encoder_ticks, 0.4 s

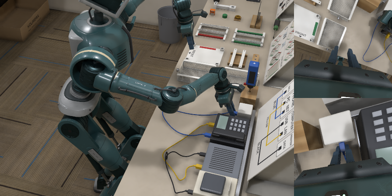R joints 74 7 -86 63 -128 76 -110, 613 -21 33, 40 -7 -91, -17 -99 0, 15. L joints 118 55 -103 125 -85 84 -111, 405 199 233, 26 -1 -97, 0 -100 1, 30. Torso joints 346. Base. Camera 446 -1518 1293, -11 77 -63, 99 14 0
2889,2122,1070,2764,591,2908,801,15,3393,2675,881,3472,1085,3004,784,30,346,0,0,2048

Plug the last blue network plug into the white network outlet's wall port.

2889,2124,1070,2768,591,2910,803,27,3393,2675,881,3473,1083,3003,785,30,346,0,0,2048
